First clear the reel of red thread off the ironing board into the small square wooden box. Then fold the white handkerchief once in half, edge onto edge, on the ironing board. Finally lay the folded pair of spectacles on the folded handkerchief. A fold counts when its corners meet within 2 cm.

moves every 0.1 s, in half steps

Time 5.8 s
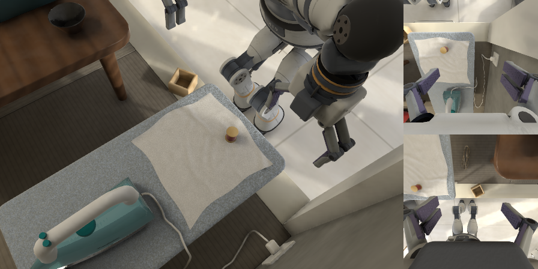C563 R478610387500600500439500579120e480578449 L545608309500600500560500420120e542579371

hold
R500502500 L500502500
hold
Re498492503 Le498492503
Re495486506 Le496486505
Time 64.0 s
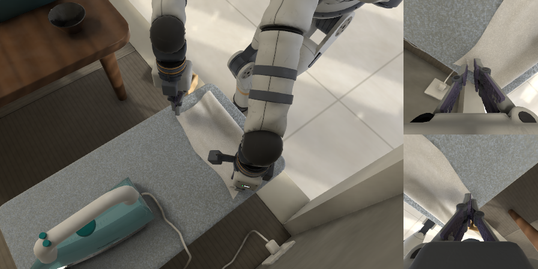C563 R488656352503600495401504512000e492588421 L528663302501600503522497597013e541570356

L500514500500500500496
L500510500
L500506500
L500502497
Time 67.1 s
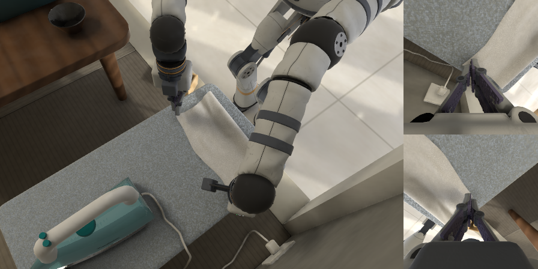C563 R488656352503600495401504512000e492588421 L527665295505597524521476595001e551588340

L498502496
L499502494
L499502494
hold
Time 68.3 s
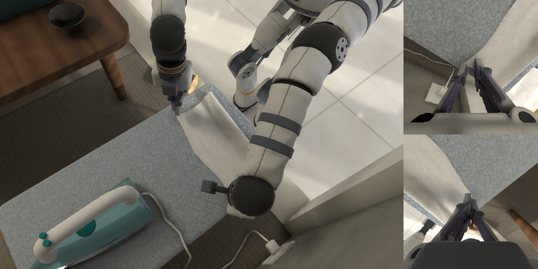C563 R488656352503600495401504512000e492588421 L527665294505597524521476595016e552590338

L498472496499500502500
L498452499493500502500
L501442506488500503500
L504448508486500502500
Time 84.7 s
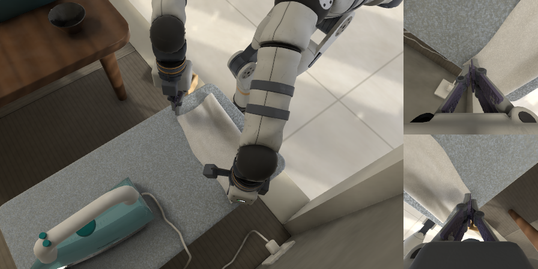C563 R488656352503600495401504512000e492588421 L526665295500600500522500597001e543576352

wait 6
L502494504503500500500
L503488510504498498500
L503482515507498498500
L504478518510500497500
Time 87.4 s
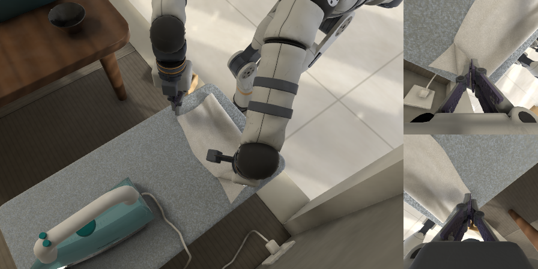C563 R488656352503600495401504512000e492588421 L529661310506596527521472594001e544574351

L500506500503500500500
L500500497500500500500
L497490490497500500500
L497482485493500502500
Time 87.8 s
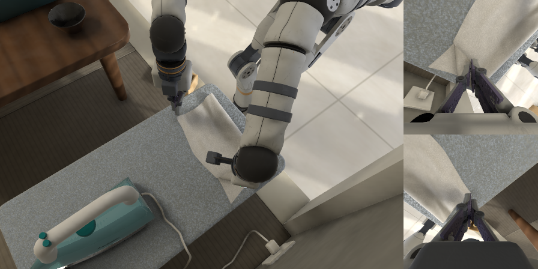C563 R488656352503600495401504512000e492588421 L529661310506596528521471593001e544574350

L495480478492500501500
L492484471493500502500
L492494465494500501500
L495504465
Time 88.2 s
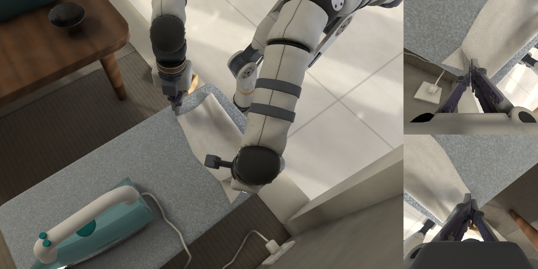C563 R488656352503600495401504512000e492588421 L528658304505597523521476595001e546574348

L495510468496500502500
L492514471495500503500
L493518477496500502500
L495518481
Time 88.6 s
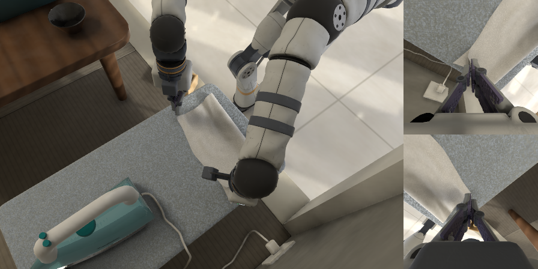C563 R488656352503600494401504512000e492588421 L526661298505598521522479595001e548580344

L497512488
L498508493499500502517
hold
hold
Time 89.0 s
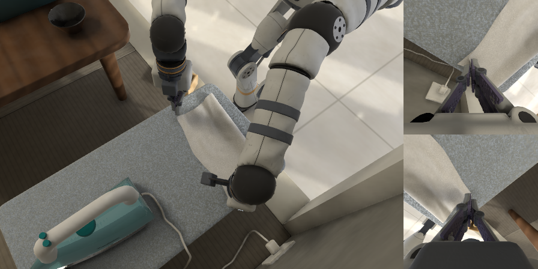C563 R488656352503600495401504512000e492588421 L526663296504598520522479595001e549583342

hold
hold
hold
L500496500
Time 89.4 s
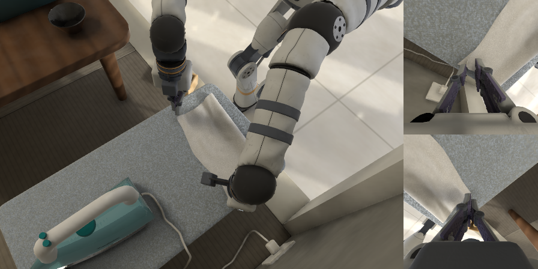C563 R488656352503600495401504512000e492588421 L526663296504598520522479595018e549583342

L500482497
L499468494497500500505
L499458494488500503500
L498456499479500504506e473440550
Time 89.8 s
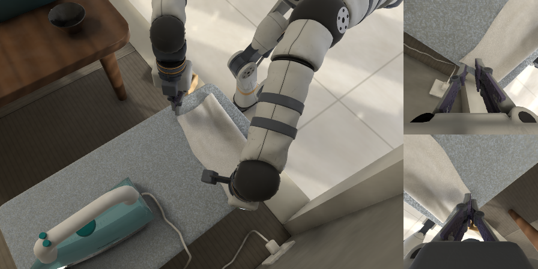C563 R488656352503600495401504512000e492588421 L526658295503599517522483596018e548577344

L499462502479500504500
L500474500483500502500
L501488498
hold
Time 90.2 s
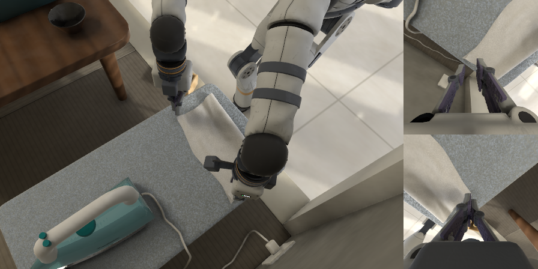C563 R488656352503600495401504512000e492588421 L526652295501600505522495597024e544569352

hold
hold
R495498506496506502500 L502496501500500500503
R492494514492512504510 L502490501500502500506
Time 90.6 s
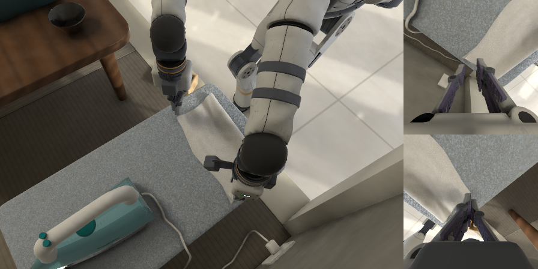C563 R488656352502600494401503514000e490587422 L526652295501600505522495597024e544569352

R487490523488520506508 L502486501
R485486529485526506509 L503486500499502502509
R484484533481528505500 L503486500
R483484535481530505513 L502486501498502499507
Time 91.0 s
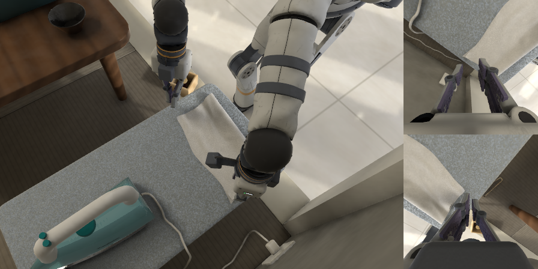C563 R485654357496598483404501529006e481579432 L526649295500600505523495597033e545567353

R481484536479530507500 L502480501498504499500
R481484536479530507511 L503476500497504500507
R483486538481530505500e480466545 L503472500499504502500
R481492536482532506504e483474540 L503472500500504500507
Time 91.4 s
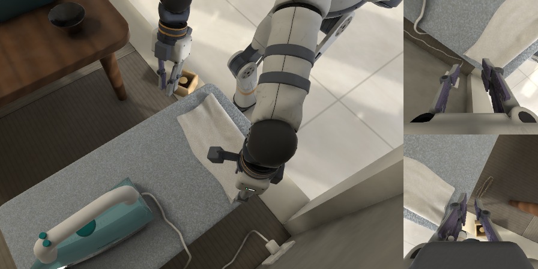C563 R481651365486594470413502549017e475570443 L527644296500600503526497597047e545564354

R481502536482532506500 L503472500500506500500
R483512535479530507506 L506472499497506500506
R484534533479530507500 L504472501497504500500
R484554530481532508508 L503472500497504500506
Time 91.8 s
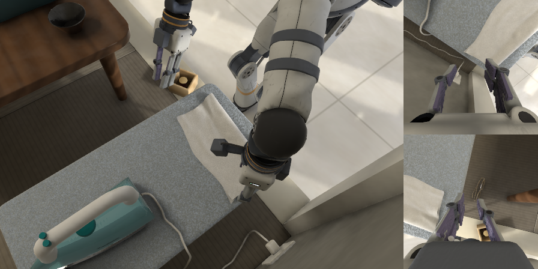C563 R477653372473588461425507566027e472568449 L528638295500600502529498596060e546560356

R483576525482530506500 L503476500500504500500
R482592519483526505507 L503474500500504500506
R479602507489518504500 L503474500498504499500
R477606494493510502507 L503474500497504500500
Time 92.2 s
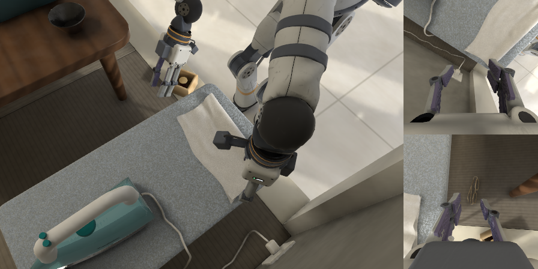C563 R473671376463583457438512578042e470582447 L528633295500600501532499595073e547557357

R474606485 L503480500500504500500
R469600478499502502516 L503486500500502500505
R462582465 L501490498500502500500
R453560453500500500512 L500490500
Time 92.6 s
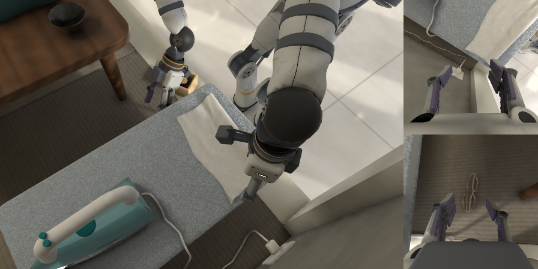C563 R467691371462582458440513579065e473598442 L529629295500600500534500594078e548555358

R458536456 L502490501500502500500
R469520468 L503490500
R484508482
L500498500500500500503
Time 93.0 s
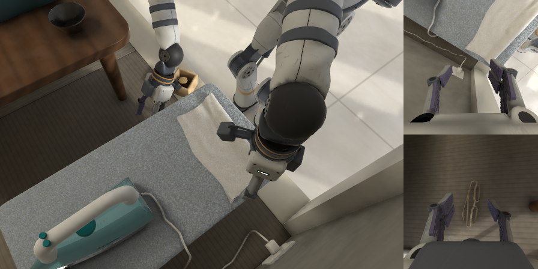C563 R461697364462582458440513579072e477603437 L529627295500600500535500594078e548554358

R497500498499500502500
hold
hold
hold
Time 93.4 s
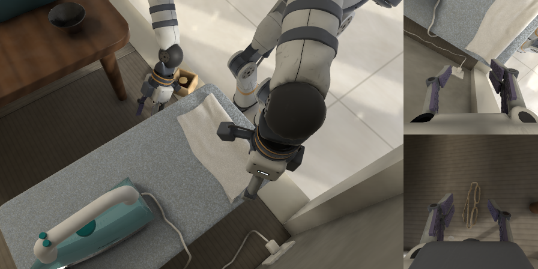C563 R460697364462582457440513579072e477604437 L529627296500600500535500594081e548554358

hold
hold
R500514497
R501528493
R502538491
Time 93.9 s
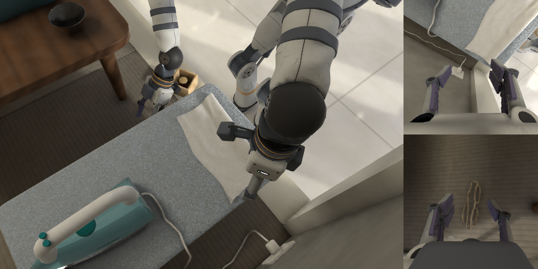C563 R460700363462582457440513579072e478606436 L529627296500600500535500594081e548554358

R503540490
R501536493
R501532496
R500528500
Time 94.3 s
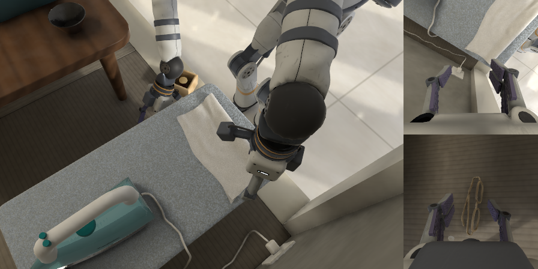C563 R461706362462582457440513579072e482613434 L529627296500600500535500594081e548554358

R503524500
R501514498
hold
hold
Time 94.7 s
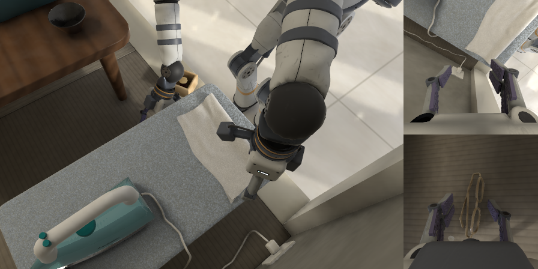C563 R461711361462582457440513579072e484616434 L529627296500600500535500594081e548554358

R499498502500500500486
hold
R500500500
hold
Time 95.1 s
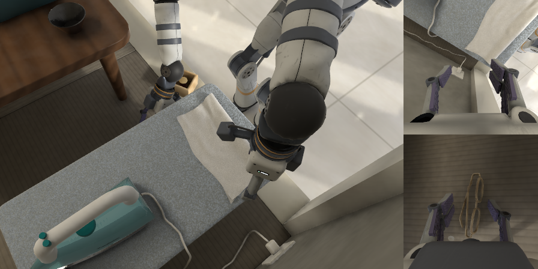C563 R461710362462582457440513579072e484616434 L529627296500600500535500594081e548554358

hold
hold
R500500500500500500486
hold
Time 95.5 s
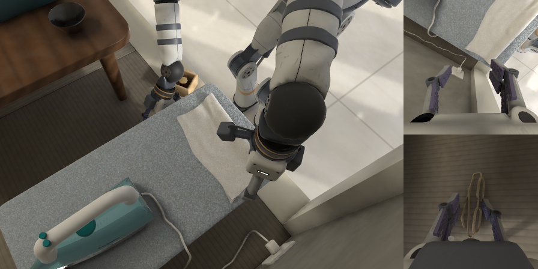C563 R461710361462582457440513579047e484616434 L529627296500600500535500594081e548554358

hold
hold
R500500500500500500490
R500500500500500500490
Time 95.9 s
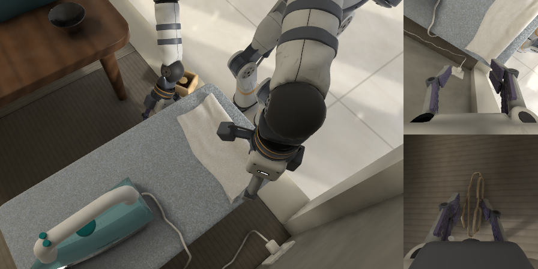C563 R461710361462582457440513579046e484616434 L529627296500600500535500594081e548554358

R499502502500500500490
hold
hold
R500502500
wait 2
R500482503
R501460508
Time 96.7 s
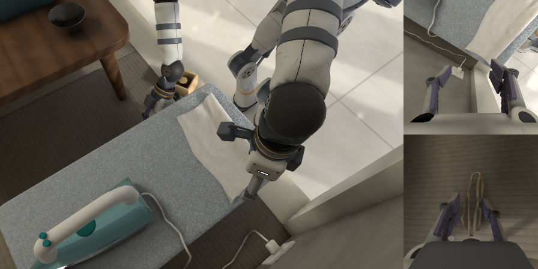C563 R461709362461582457440513579044e483615434 L529628296500600500535500594081e548554358

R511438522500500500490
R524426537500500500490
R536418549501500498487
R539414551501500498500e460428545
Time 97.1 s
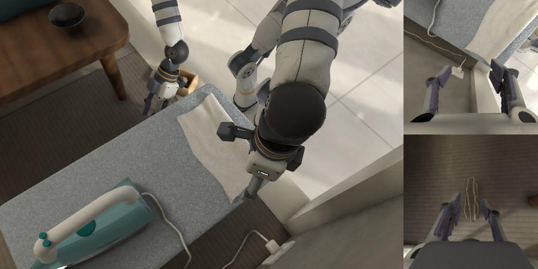C563 R465695369461581457440513579042e474601441 L529627296500600500535500594081e548554358

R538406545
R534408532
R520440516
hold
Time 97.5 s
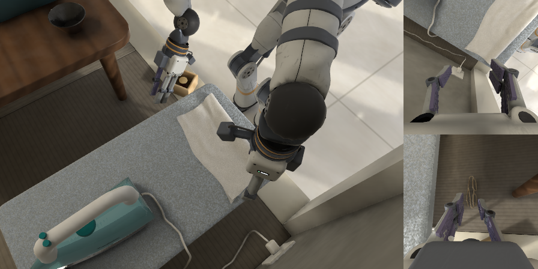C563 R471678376461582457440513579031e470588447 L529627296500600500535500594081e548554358

hold
hold
R497514498500500503506
R493532492499498504520
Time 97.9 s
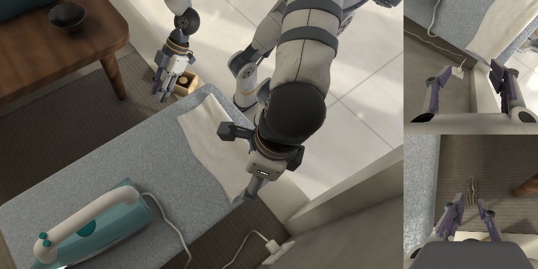C563 R471678376461582457440512579031e470589446 L529627296500600500535500594081e548554358

R488552486499496507500
R483564479500496510531
R478568473
R476562469499498504524
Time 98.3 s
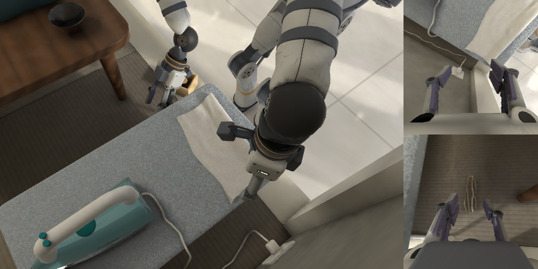C563 R468691371458580457437509578062e473599442 L529627296500600500535500594081e548554358

R480544474
R486528482
R492514491
hold
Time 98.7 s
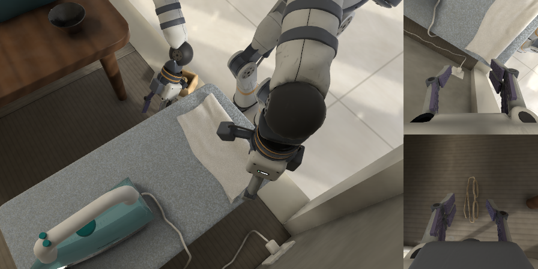C563 R465698367457579456437509577066e476605439 L529627296500600500535500594081e548554358

hold
hold
R499516494
R499534489
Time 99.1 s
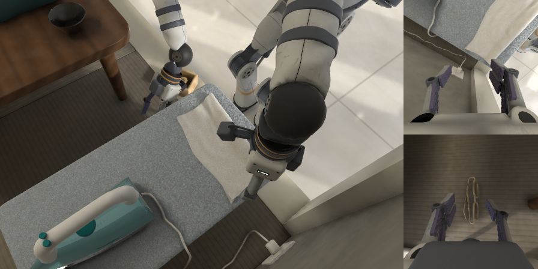C563 R464700366457579456437509577066e477606439 L529627296500600500535500594081e548554358

R500544490
R501540493497500500497
R502534497
R501530498500500500500
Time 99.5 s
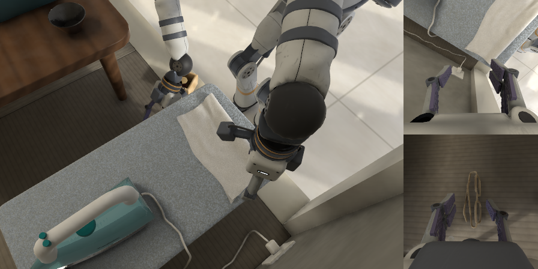C563 R465708365457579455437509577066e480613437 L529627296500600500535500594081e548554358

R500518500
R500506500500500500497
hold
R502500501500500500490
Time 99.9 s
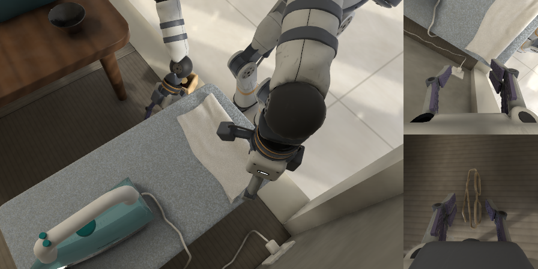C563 R464709365457579456437509577060e481615437 L529627296500600500535500594081e548554358

hold
hold
hold
R500500500500500500489
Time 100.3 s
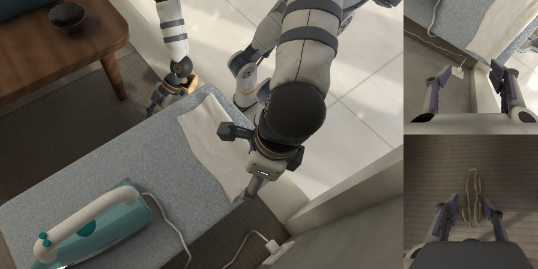C563 R465709365457579456437509577049e481615437 L529627296500600500535500594081e548554358

hold
hold
hold
R500500500500500500490
R500500500500500500490
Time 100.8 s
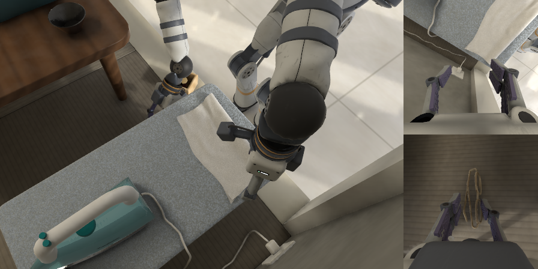C563 R465709365457579456437509577042e481615437 L529627296500600500535500594081e548554358

R500500500500500500490
hold
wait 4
R500488500
R499476502
